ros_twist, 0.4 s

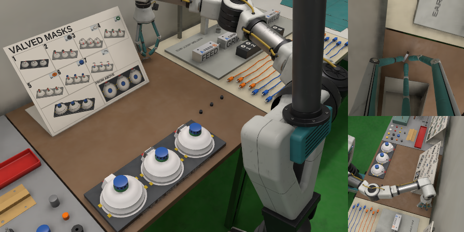R 828 -221 42, 0 0 -100, -96 29 0, 16, tips 0 -14 199, 13 8 200, -12 7 200. Base. Camera -76 516 719, 53 -53 -67, -71 -71 0

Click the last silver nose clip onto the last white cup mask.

twist: {linear: {x: 0.000, y: 0.003, z: -0.014}, angular: {x: 0.00, y: 0.00, z: 0.00}}
gripper: {position: 0.016}
thumb: {thumb_x: 0.000, thumb_y: 0.000, thumb_z: 0.000}
index: {index_x: 0.000, index_y: 0.000, index_z: 0.000}
middle: {middle_x: 0.000, middle_y: 0.000, middle_z: 0.000}
cmd_vel: {linear: {x: 0.000, y: 0.000}, angular: {z: 0.000}}
